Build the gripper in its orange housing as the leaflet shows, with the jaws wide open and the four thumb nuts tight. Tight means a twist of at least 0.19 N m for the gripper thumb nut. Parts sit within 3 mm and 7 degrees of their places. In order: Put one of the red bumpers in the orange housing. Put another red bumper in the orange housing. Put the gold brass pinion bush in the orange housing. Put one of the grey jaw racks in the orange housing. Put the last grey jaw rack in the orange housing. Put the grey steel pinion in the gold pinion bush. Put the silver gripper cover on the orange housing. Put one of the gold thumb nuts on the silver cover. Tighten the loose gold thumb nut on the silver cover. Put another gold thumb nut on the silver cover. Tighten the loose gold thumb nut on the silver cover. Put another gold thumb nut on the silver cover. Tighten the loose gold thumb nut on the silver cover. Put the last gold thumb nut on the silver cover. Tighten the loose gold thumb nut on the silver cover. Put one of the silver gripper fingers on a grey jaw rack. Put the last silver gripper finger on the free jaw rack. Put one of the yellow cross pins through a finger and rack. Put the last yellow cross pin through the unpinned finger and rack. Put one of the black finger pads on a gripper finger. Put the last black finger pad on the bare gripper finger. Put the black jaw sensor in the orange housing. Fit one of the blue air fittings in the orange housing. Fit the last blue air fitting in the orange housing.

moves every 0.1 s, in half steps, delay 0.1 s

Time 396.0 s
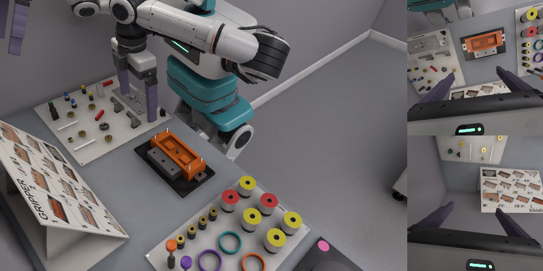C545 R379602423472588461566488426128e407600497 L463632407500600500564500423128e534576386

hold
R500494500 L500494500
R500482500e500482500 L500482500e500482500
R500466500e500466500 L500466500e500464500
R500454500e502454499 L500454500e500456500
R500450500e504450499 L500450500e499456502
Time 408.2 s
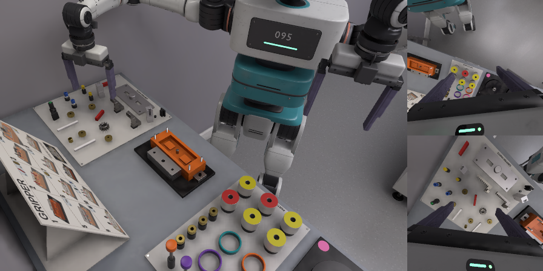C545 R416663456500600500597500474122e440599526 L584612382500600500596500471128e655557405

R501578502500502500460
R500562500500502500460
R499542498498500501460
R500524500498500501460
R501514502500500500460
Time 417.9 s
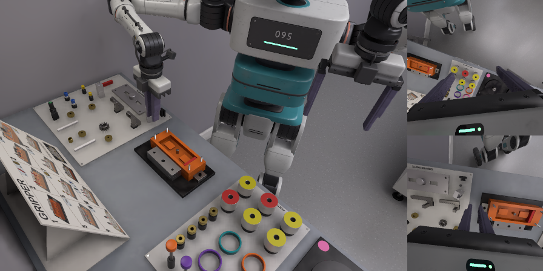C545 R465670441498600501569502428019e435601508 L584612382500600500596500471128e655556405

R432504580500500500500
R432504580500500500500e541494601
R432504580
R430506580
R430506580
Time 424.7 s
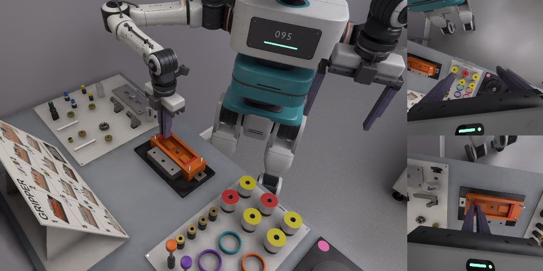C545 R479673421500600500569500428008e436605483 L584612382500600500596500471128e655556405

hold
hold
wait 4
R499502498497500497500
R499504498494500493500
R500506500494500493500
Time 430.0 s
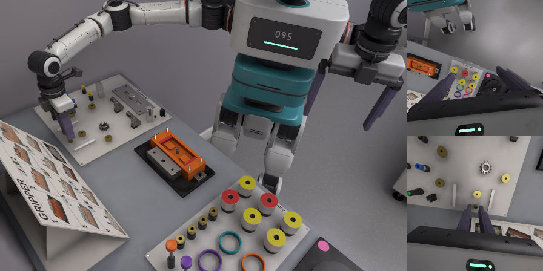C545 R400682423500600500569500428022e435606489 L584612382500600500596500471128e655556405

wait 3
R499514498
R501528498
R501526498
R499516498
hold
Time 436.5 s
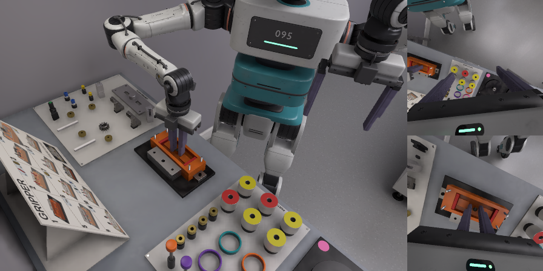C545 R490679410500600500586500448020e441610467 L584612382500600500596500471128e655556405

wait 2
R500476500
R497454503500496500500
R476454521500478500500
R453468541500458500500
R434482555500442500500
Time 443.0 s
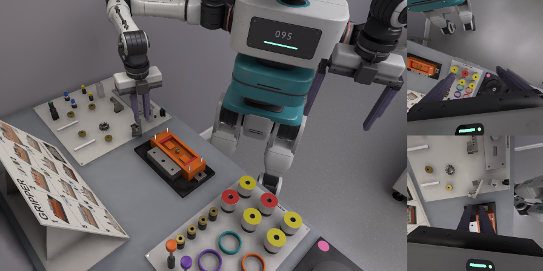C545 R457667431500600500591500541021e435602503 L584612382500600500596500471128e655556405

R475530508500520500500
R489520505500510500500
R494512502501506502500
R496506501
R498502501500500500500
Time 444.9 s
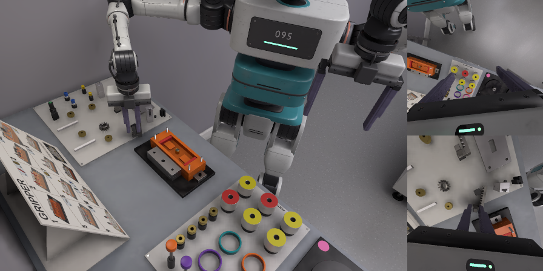C545 R451682434500600500598500520021e435604506 L584612382500600500596500471128e655556405

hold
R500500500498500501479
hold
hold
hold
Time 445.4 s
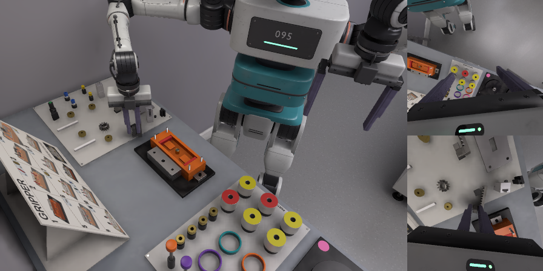C545 R451683434500600500598500520012e435604507 L584612382500600500596500471128e655556405

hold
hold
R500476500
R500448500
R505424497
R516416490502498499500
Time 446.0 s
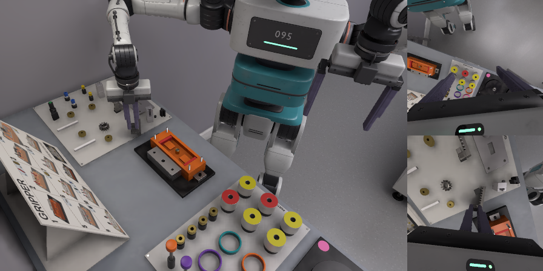C545 R451676434500600499598500519013e435603507 L584612382500600500596500471128e655556405

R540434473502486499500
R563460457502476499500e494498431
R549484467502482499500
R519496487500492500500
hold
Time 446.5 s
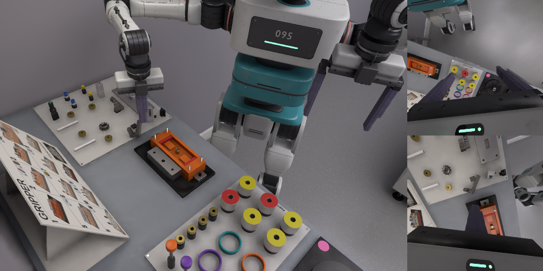C545 R461663426500600500595500531000e434602497 L584612382500600500596500471128e655556405

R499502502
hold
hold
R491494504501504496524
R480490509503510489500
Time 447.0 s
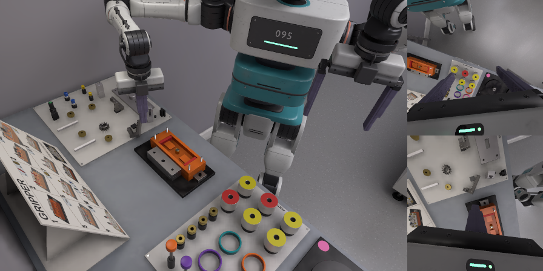C545 R461663427500600500595500532000e434602497 L584612382500600500596500471128e655556405

R465510515506516482500
R452536521506522476500
R446546522507524471500
R450544521505524472500
R465538515501516481500
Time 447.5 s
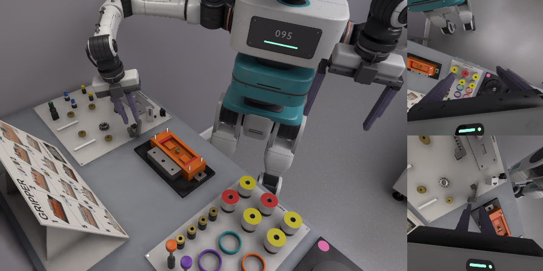C545 R450669432522598503597478514024e435602504 L584612382500600500596500471128e655556405

R481532507500508492500
R492520502501504498500
R496512501
R498506501500500500500
hold
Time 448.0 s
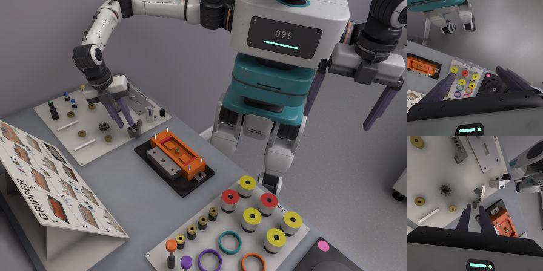C545 R446676433529596503595471507024e435603506 L584612382500600500596500471128e655556405

hold
hold
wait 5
R504516499499502498500
R508530498
R510534499
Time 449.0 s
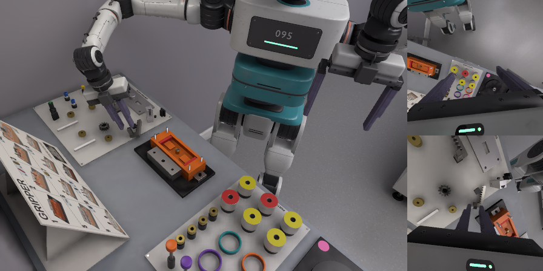C545 R446678433530595502595470507024e435603506 L584612382500600500596500471128e655556405

R510530499
R508522500
R504512501
hold
R500502500
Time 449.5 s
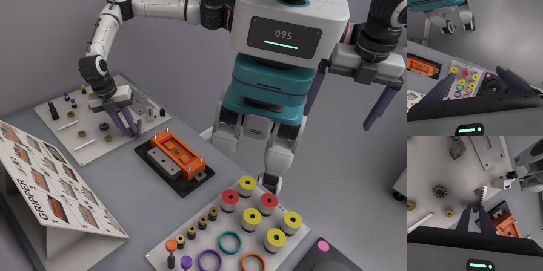C545 R448684433530595502595470507024e435604505 L584612382500600500596500471128e655556405

R500502500500500500476
hold
hold
hold
hold
hold
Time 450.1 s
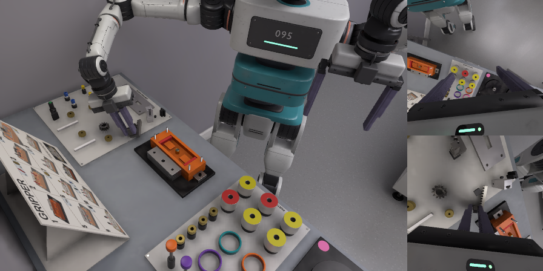C545 R448684433530595502595470507012e435604505 L584612382500600500596500471128e655556405

hold
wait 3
R500492500
R500486500
R500484500
R500486500
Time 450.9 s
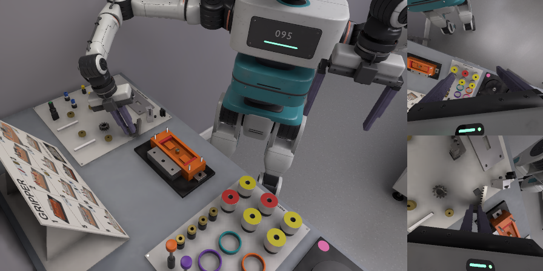C545 R448683433530595502595470507012e435604505 L584612382500600500596500471128e655556405

R500488500
R500492500
hold
hold
hold
R500476500
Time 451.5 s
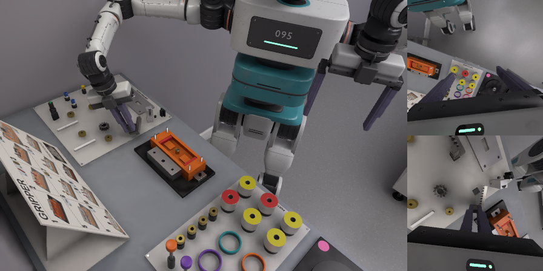C545 R448681433530595502595470507012e435604506 L584612382500600500596500471128e655556405

R500450500
R505436497
R513436493500498500500
R525448485501492504500
R538460478500484506500
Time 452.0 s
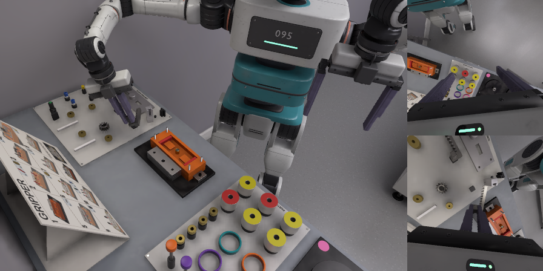C545 R449668432529596502595471507012e435602506 L584612382500600500596500471128e655556405

R548476471498478509500
R554490467498476509500e497500455
R555498467498476509500e499496449
R555498467498478509500e502502446
R555500465496478507500
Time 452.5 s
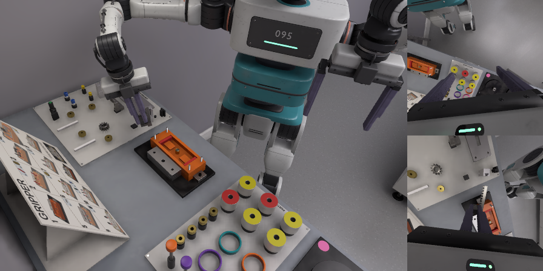C545 R462663425521598505594479526012e434602495 L584612382500600500596500471128e655556405

R557500465496478507500
R557500465496478507500
R555500465496478507500
R555500465496478507500
R555498465494478508500
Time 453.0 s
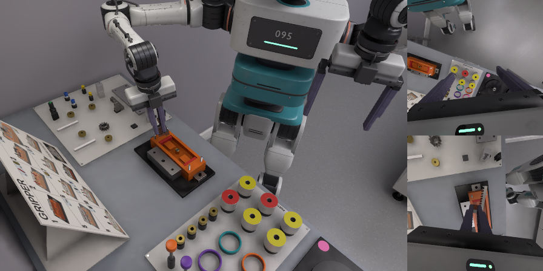C545 R477663415512599505588487546012e437604479 L584612382500600500596500471128e655556405

R557498465494478508500
R557500465494478508500
R555504465494478508500e529496439
R549510467493478506500e526496450
R535522476495484503500
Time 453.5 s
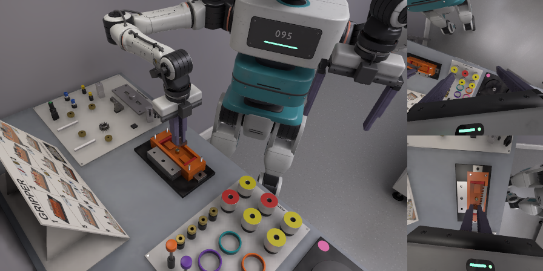C545 R492663405503600502577497564012e443604462 L584612382500600500596500471128e655556405

R520530489
R509526496
R503514497500500500500
R502506499
R502502499
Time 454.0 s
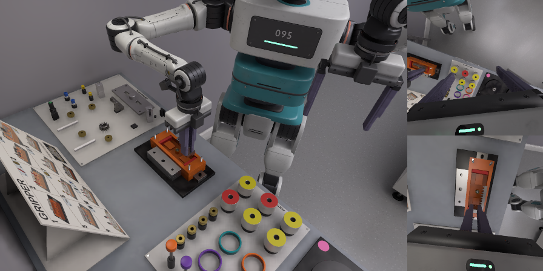C545 R498669401501600500572500569012e446607457 L584612382500600500596500471128e655556405

hold
R500500500
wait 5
R498500501501500502500
R498504501
R498506501
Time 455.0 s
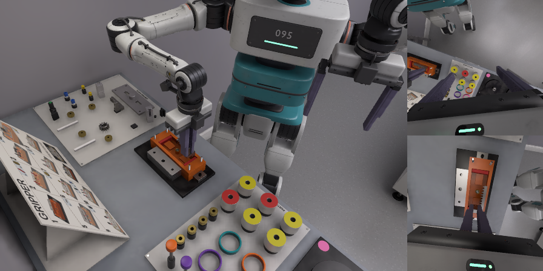C545 R498670401500600500572500569012e446607456 L584612382500600500596500471128e655556405

R501508502
R501508502
R501510502
R501510502
R502512501
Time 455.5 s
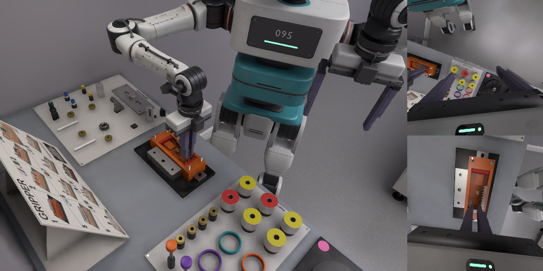C545 R498673402500600500572500569012e446608457 L584612382500600500596500471128e655556405

R502512499
R502510499
R499506498500500500500
R499502498
hold
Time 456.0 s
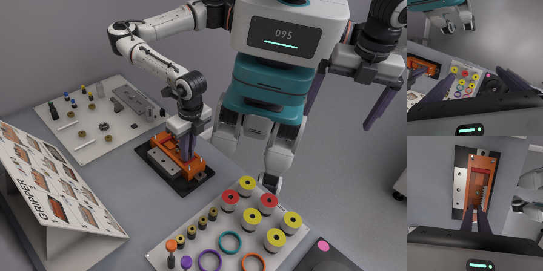C545 R498676402500600500572500569012e446609457 L584612382500600500596500471128e655556405

hold
R500500500500500500510
R500500500500500500506
hold
hold
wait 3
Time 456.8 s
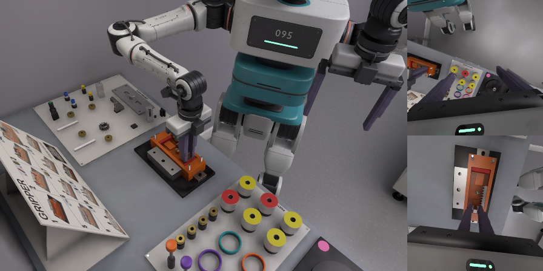C545 R498676402500600500572500569018e446609456 L584612382500600500596500471128e655556405

hold
R502478499
R499458502500502500503
R485454514498510501500
R468464529500520500500
R445480550500534500500
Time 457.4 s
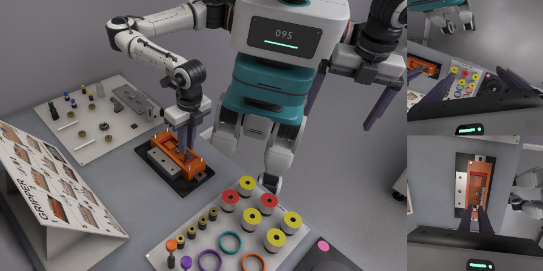C545 R496668404500600499576501565018e445607458 L584612382500600500596500471128e655556405

R428498566502546499500
R420508575502552499500
R418508575502552499500
R420508575500552500500
R422506572500552500500
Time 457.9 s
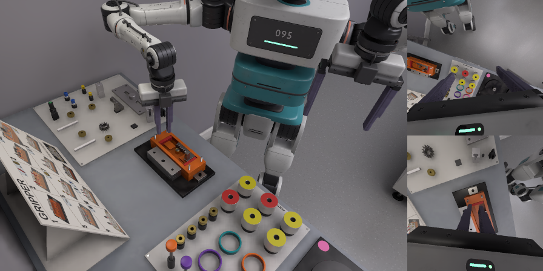C545 R476667422500600499596500526021e436605483 L584612382500600500596500471128e655556405

R420506573502552499500
R420506573502552499500
R420508575502552499500
R420508575502552499500
R418506575501552502500e523486589
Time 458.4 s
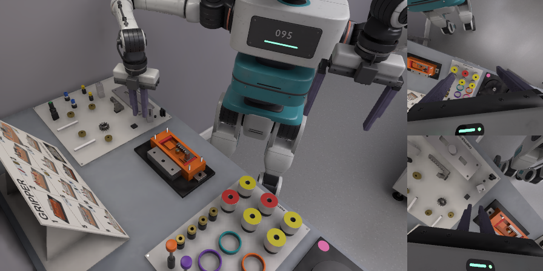C545 R454669442501600499597499477021e436600513 L584612382500600500596500471128e655556405

R420506575501552502500
R420506573500552500500
R423508570502550499500
R443514552502538499500
R465518532501522502500
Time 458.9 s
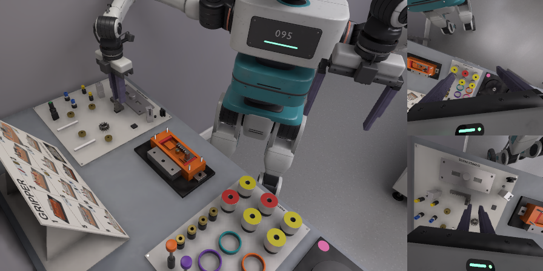C545 R433671462501600499576499434021e444596535 L584612382500600500596500471128e655556405

R480514518501512502500
R488508509501506502500
R495506503500504500500
hold
hold
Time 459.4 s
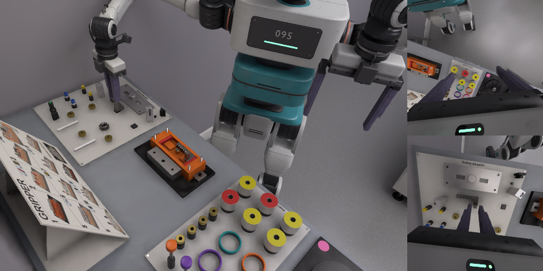C545 R429674465500600499569499428021e446595538 L584612382500600500596500471128e655556405

R500500500
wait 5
R500514500
R500530500500498500500
R500536500
R500532500e497506497
R500522500e497510495
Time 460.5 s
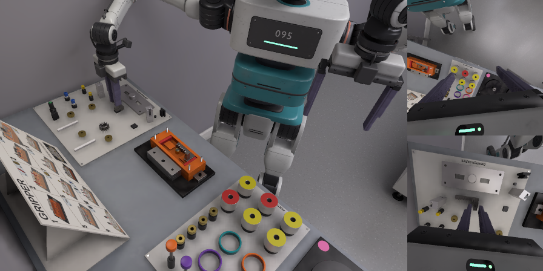C545 R429680465500600500570500428021e446595537 L584612382500600500596500471128e655556405

R500512500
R500506500
hold
hold
R500500500500500500479
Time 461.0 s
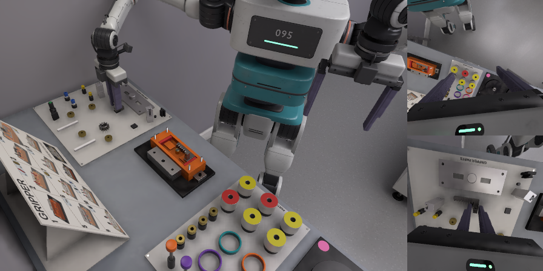C545 R429683466500600500570500428021e445596536 L584612382500600500596500471128e655555405

hold
hold
hold
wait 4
R500472500
R502442499
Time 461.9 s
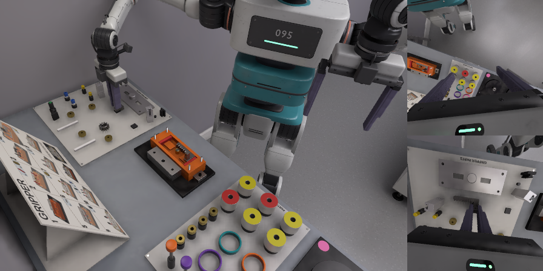C545 R429683465500600499570500428012e445596537 L584612382500600500596500471128e655555405

R509420494
R513414486502494499500
R520436480502470499500
R527468476500444500500
R532488473500434500500
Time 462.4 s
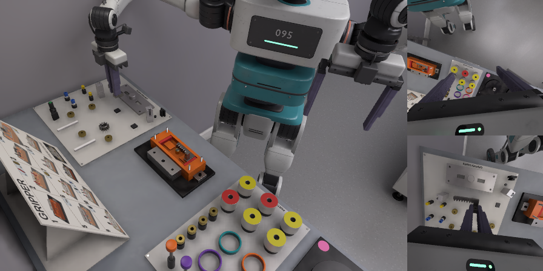C545 R432665463500600500576500435012e446596537 L584612382500600500596500471128e655555405

R535494468500432500500
R537498466500432500500e484512469
R538500465500432500500
R540500465500432500500
R540498465500434500500
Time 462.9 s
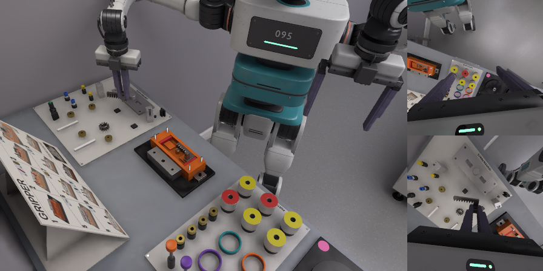C545 R441663454500600500600500494012e442598530 L584612382500600500596500471128e655556405

R540498465500434500500
R538500465500432500500
R538500465499432498500
R540500465499432498500
R541498467500434500500
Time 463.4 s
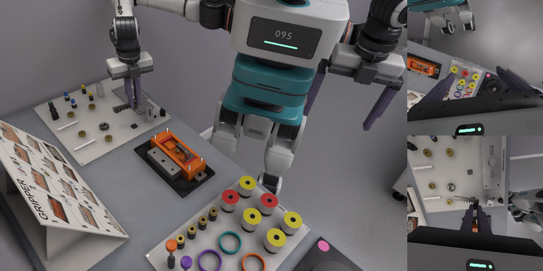C545 R452663445500600500583500555012e437599518 L584612382500600500596500471128e655556405

R538498465498434501500
R538498465498432501500
R540500465500432500500
R540500465500432500500e494504444
R538500465500434500500e497500447
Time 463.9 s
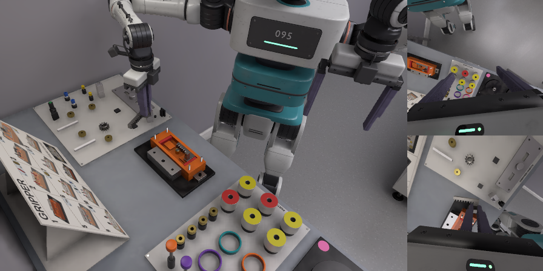C545 R463663435500600500533500594012e435602504 L584612382500600500596500471128e655556405

R538498465498434501500
R541498467500432500500
R540498465500432500500
R538500465499432498500
R535504468498432499500
